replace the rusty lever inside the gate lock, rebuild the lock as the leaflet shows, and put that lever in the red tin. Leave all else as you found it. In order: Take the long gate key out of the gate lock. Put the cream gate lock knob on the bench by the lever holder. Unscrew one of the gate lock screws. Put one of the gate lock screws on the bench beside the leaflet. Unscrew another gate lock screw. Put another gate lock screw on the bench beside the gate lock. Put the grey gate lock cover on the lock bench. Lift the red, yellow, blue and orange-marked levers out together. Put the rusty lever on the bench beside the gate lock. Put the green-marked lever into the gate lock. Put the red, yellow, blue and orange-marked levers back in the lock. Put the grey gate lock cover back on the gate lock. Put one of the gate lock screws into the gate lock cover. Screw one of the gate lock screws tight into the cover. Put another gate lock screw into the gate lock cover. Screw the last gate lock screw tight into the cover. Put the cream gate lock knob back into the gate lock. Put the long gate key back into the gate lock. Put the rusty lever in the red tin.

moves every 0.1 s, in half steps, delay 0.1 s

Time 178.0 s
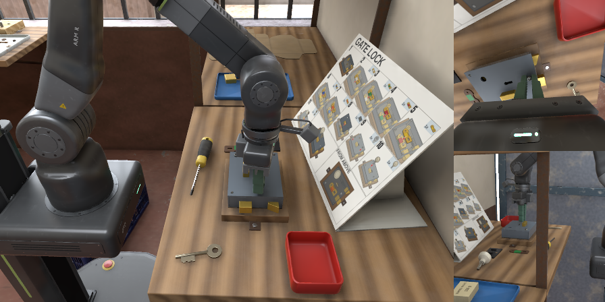C537 R515616375502600500477500403010e454488393

R489504505
R498498501500500500500
hold
hold
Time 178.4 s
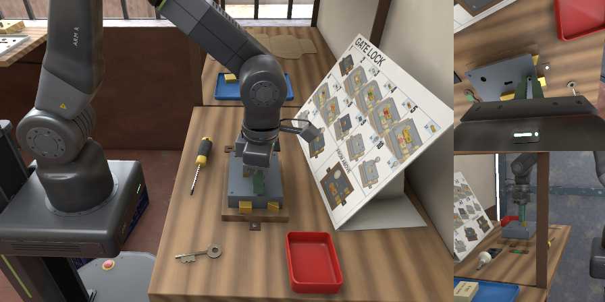C537 R515616375502600499477500403010e454488393

hold
hold
R498500501502550499500
R498500501502600499500
R498500501502614499500
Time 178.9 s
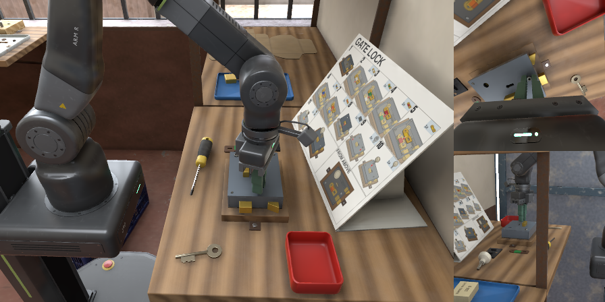C537 R515616375502600499443501418010e454488393

R498502501502616499500
R498500501503618501500
R500500500503618501500
R500500500502618499500
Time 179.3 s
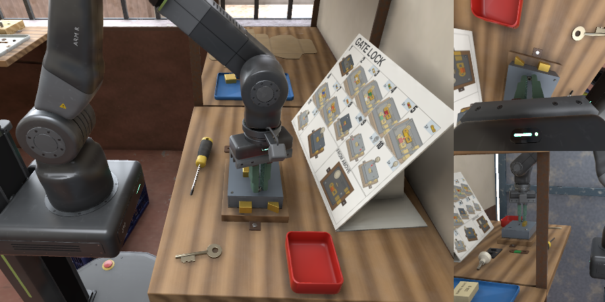C537 R515616375501600499400501493009e455489393

R500500500502616499500
R500500500503616498500
R500500500503618498500
R500500500502618499500
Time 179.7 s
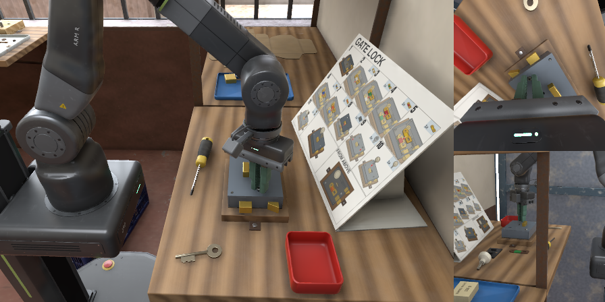C537 R515616375502600500432501573009e455489393

R497500499502618499500
R497500499502618499500
R497500499503616501500
R497500499503616501500
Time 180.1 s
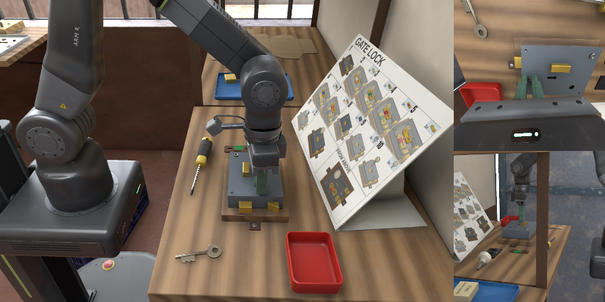C537 R515616375502600499515501599009e455489393

R497500499502618499500
R497500499502618499500
R497500499503618498500
R497500499503618498500
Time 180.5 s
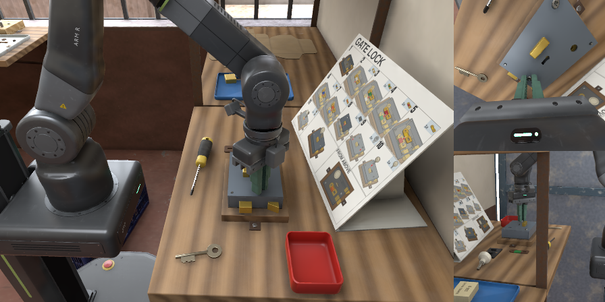C537 R515616375502600499587499550009e455489393

R498500501502616499500
R498500501502616499500
R498500501503618498500
R498500501503618498500
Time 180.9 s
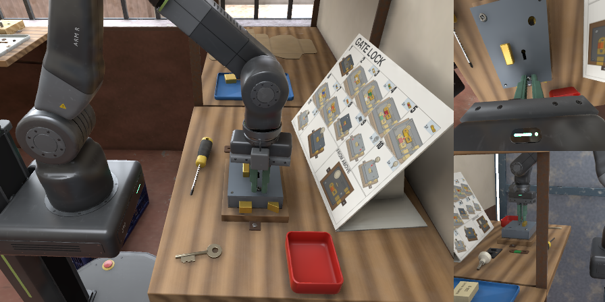C537 R515616375502600500593498463009e455489392

R498500501502618499500
R498500501502616499500
R498500501502610499510
R498500501502572499509
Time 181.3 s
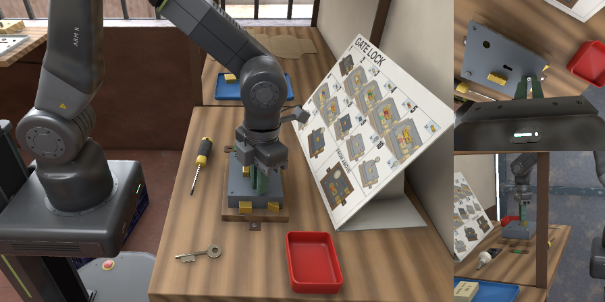C537 R515616375502600499532499405009e455489393

R498500501500530500500
R498500501500508500500
hold
hold
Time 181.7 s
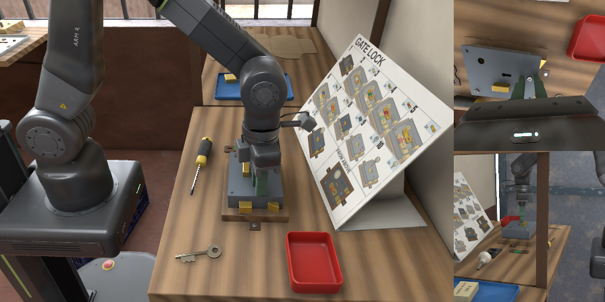C537 R515617375502600499519499402018e455489393

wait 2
R500498500500450500500
R502496499498400501500
R500496500498384501500
R498498501498384501500
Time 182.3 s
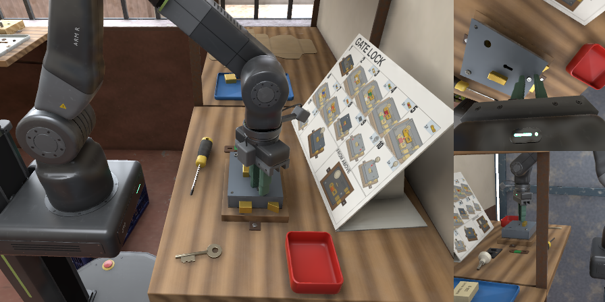C537 R515616375501600499571499429018e455489393

R497500499497384499500
R497500499497384499500
R498498501498382501500
R500498500498382501500
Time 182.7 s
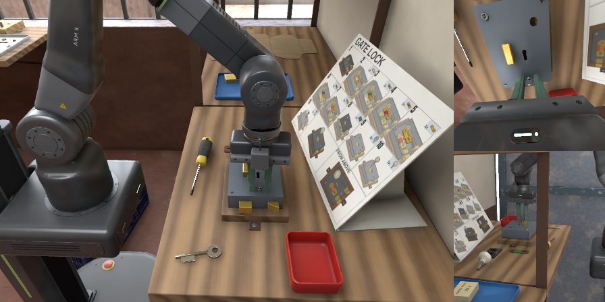C537 R515616375502600499599498511018e454488393

R500500500498384501500
R497500499498384501500
R497498499498382501500
R498498501498382501500
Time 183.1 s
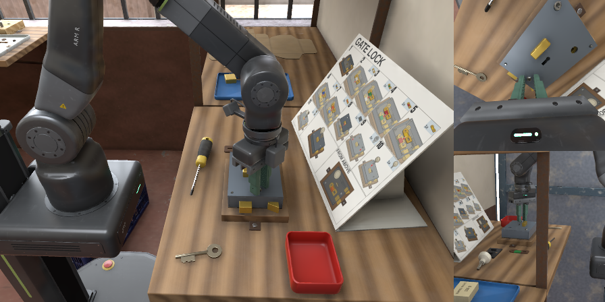C537 R515616375502600499554500584018e455489393

R498500501498384501500
R498500501498384501500
R499498498497382499500
R499498498497382499500
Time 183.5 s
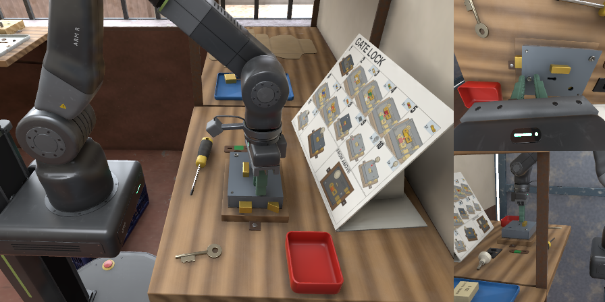C537 R515616375502600499468501595018e455489393

R498500501498384501500
R498500501498384501500
R498498501498382501500
R497498499497382499500
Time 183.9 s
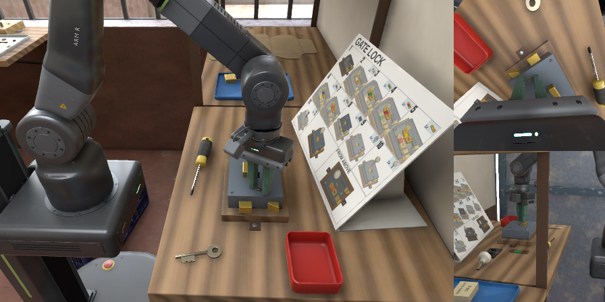C537 R515616375501600500406501534018e455489393

R498500501497384499500
R498500501498384501500
R500498500498384501500
R499498498497390499482
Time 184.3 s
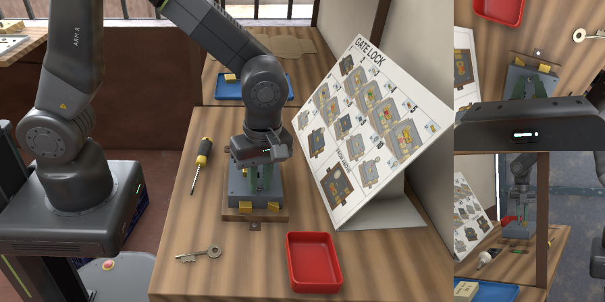C537 R515616375501600499415501448018e455489393

R497498499499428498500
R498500501500470500500
hold
hold
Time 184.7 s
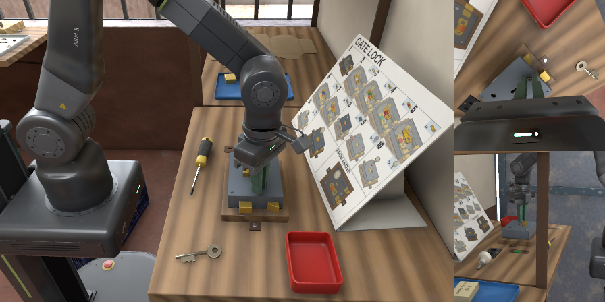C537 R515616375502600499437501423009e455489393

hold
hold
hold
R498500501502550499500
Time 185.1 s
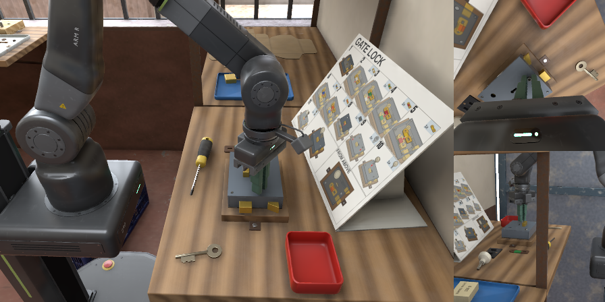C537 R515616375502600499437501423009e455489393

R498500501502600499500
R498500501502614499500
R498500501502616499500
R498500501503618498500
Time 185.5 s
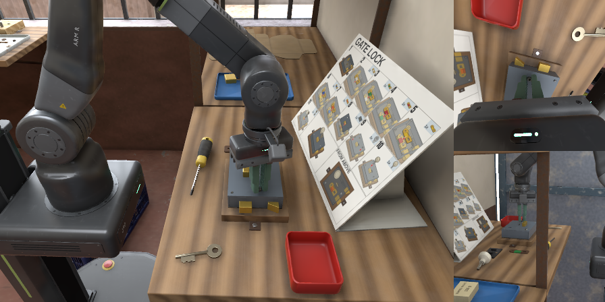C537 R515616375502600499400502493009e455489393

R500500500503618498500
R500500500502616499500
R500500500502616499500
R500500500503618498500
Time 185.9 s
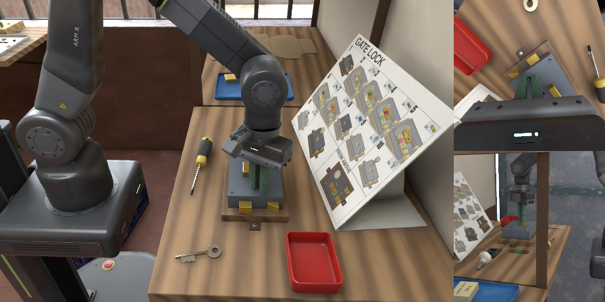C537 R515616375502600499432502574009e455489393

R500500500503618498500
R500500500502616499500
R500500500502616499500
R500500500503618498500
